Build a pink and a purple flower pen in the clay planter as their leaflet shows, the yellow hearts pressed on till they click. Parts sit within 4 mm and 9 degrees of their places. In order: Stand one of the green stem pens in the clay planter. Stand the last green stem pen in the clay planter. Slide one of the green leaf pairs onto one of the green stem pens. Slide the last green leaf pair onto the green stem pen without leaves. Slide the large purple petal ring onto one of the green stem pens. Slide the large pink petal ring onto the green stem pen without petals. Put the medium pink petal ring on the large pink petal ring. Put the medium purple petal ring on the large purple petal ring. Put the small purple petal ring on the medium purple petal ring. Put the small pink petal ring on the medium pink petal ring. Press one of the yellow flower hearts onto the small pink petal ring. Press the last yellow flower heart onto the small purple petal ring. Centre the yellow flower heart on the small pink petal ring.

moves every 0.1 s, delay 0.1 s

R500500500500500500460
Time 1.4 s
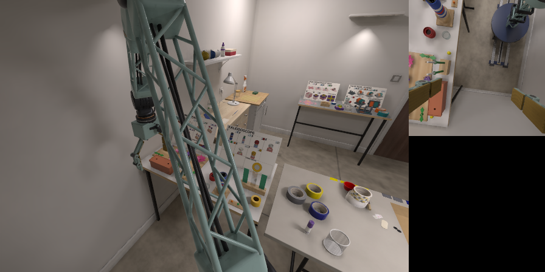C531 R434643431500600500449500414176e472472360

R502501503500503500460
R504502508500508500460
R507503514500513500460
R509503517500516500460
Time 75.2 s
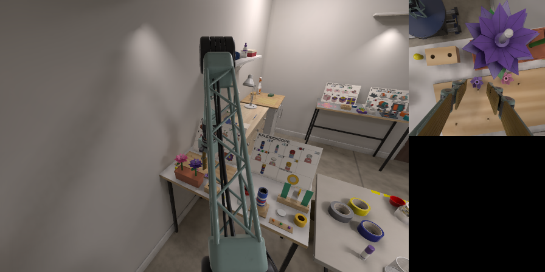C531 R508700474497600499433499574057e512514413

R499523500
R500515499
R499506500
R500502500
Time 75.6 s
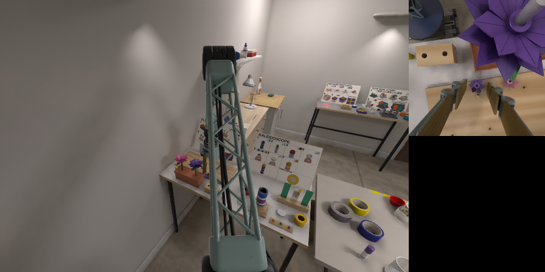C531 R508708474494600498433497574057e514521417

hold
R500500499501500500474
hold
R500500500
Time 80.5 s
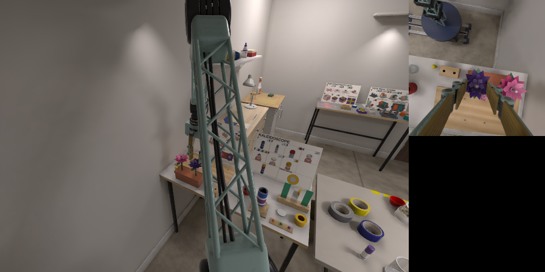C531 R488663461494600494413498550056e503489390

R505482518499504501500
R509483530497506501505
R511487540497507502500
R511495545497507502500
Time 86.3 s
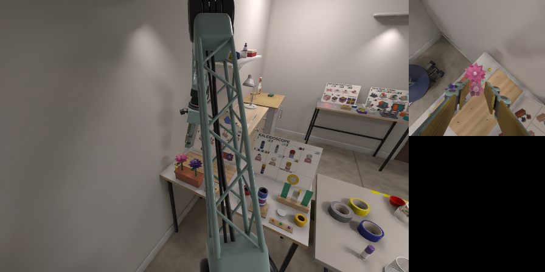C531 R474647478476597498493500600043e504488390

R492518497500504501500
R498508499
hold
hold
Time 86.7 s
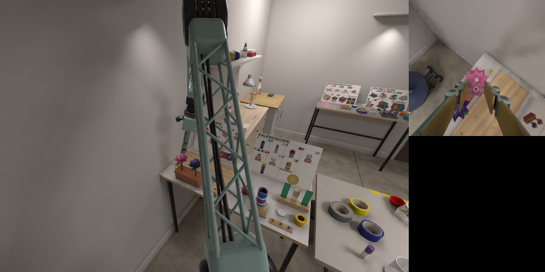C531 R469656475476597500500500600043e501491392

hold
R493501500502500501500
R486501499504500501500
R484503498504500501500
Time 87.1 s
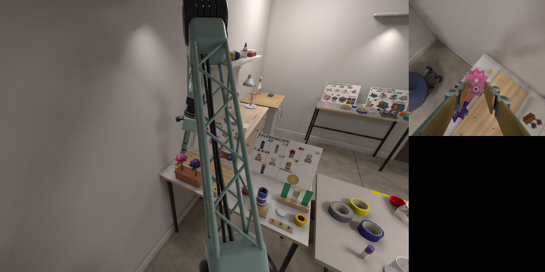C531 R468656475475597501500499600043e501490392

R487505499504500501500
R493508500
R498509499
R500510500
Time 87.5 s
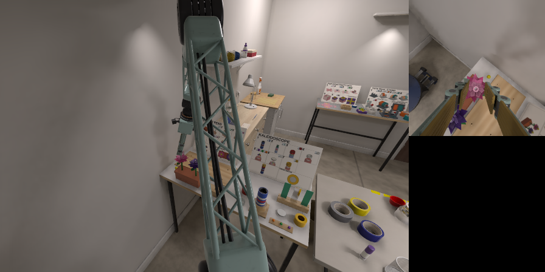C531 R462658475474596506499494600043e498490391

R500510500
R500510501
R500509500
R500505500
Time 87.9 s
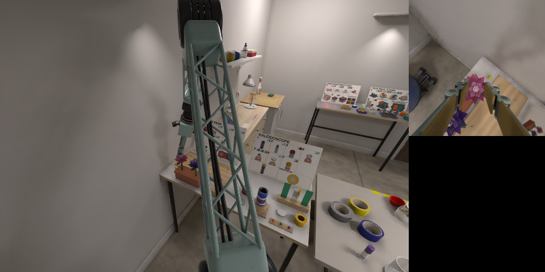C531 R462662475474596506499494600043e497492393

hold
hold
hold
hold
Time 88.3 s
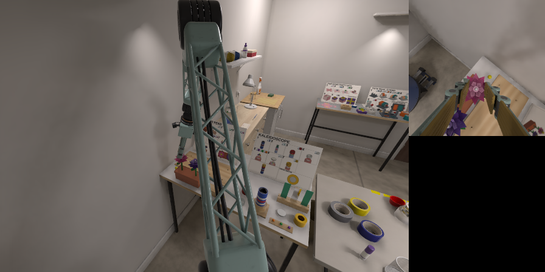C531 R462663475474596506500494600043e497493394

R500500500500500500514
R500500500500500500511
hold
hold
hold
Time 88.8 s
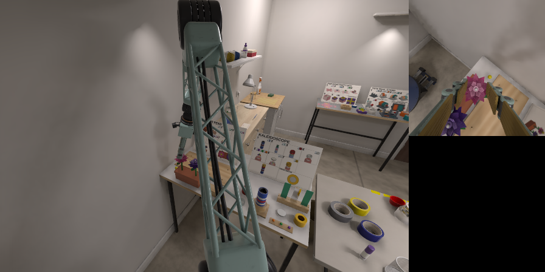C531 R462663475474596506500494600055e497493394

hold
R500497500
R500492500
R500486502500497500500
R500482505501492500500
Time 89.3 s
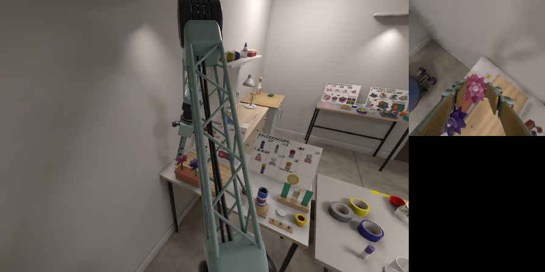C531 R462661475474596506499494600055e497492393

R498480509501487499478
R496480513501484498500
R493481518501483498500
R491482520501482499500
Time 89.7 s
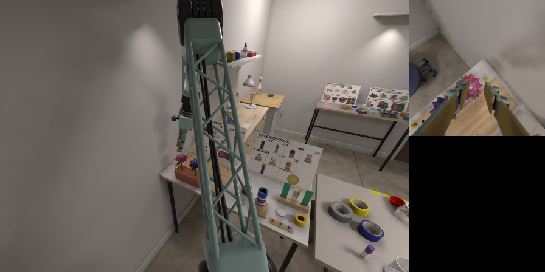C531 R461652480475597502478492597035e497490392

R490483520502482499500
R489485520502482499500
R488491520502483499500
R488500522502483499500
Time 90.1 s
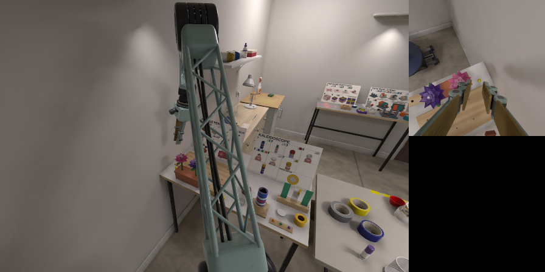C531 R457645488477597498452491587033e495494395

R489510519502482499500
R491520514502483499500
R493526509502483499500
R494527506503483500500
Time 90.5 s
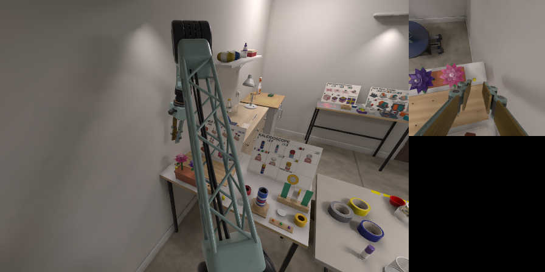C531 R453650496481598493431491571033e491503402

R495528503503483500500
R497527502503483499500
R497528502503483498500
R498528500502482498500
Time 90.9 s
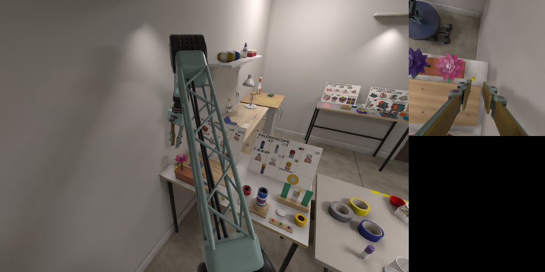C531 R451662497484598491414490550033e487512408

R498527500502482499500
R498528500503483499500
R498528499503483499500
R498527499503483498500
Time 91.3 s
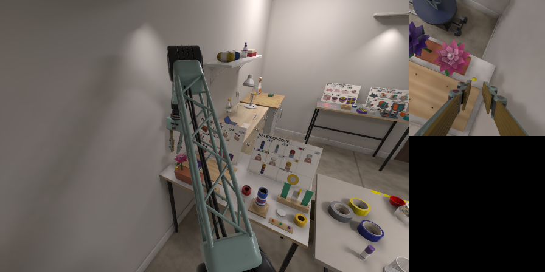C531 R450675497488599490403491524033e484520413

R499528499502483498500
R499527498502483498500
R500527498503483498500
R499527499503483499500
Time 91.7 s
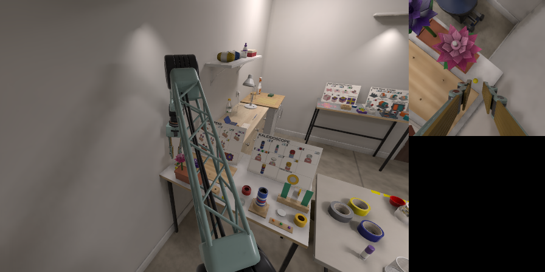C531 R450687496493599490400493497033e480528416

R499525498502484499500
R499521499502487499500
R499512499502492499500
hold
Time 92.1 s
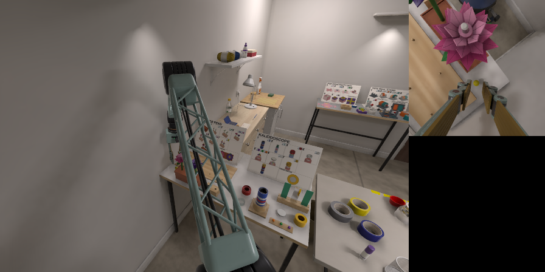C531 R449697496496600491403494475033e477534419

hold
R500500499500500500500
hold
hold
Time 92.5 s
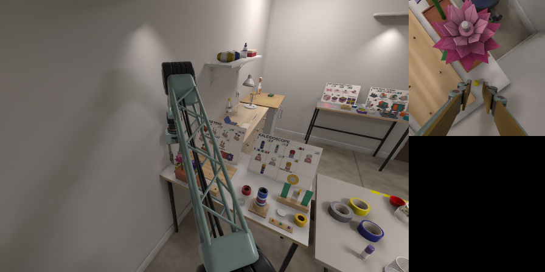C531 R449698496497600492404495473033e476534419

R500506500
R500513499
R500522498
R499526498
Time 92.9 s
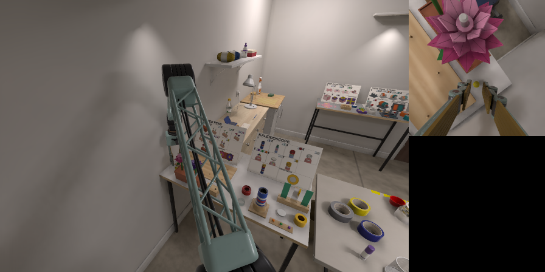C531 R449702495497600491404495474033e476536419

R499522499
R500515499
hold
R500501500
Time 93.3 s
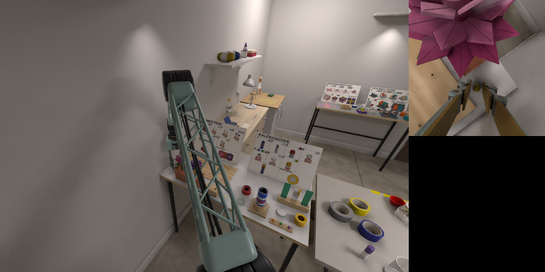C531 R449710495497600491404495474033e475542422

hold
R500500500500500500476
hold
hold
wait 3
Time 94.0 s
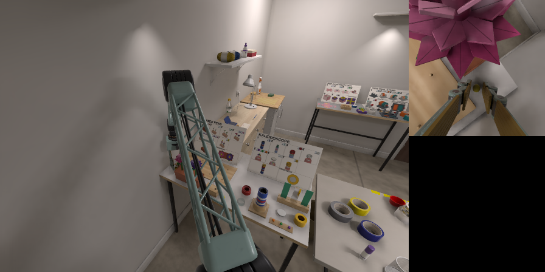C531 R449710495497600492404495474033e475542422

hold
hold
hold
hold
R500494500
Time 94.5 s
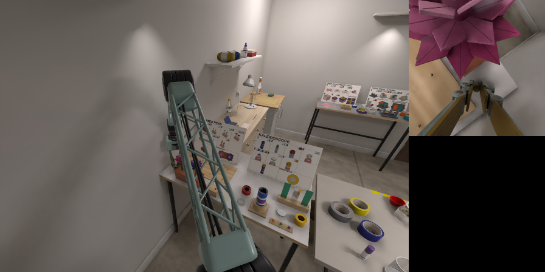C531 R449710495497600492404495474020e475542422

R500486500500501500500
R501473501500505500500
R501463503499508499500
R502455503498510499500
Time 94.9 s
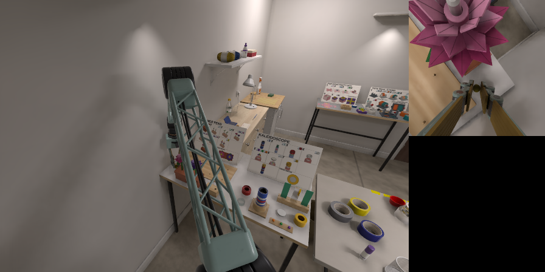C531 R449704495497600493403495477020e476537420

R502452502498512499500
R503451501498512499500
R504451501498512499500
R505451500497512499500
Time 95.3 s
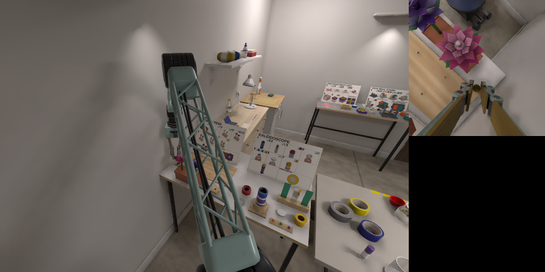C531 R450683496496600492400496494020e478525414

R505451498497511499500
R506452496498511499500
R508452494498512499500
R512454491498512499500
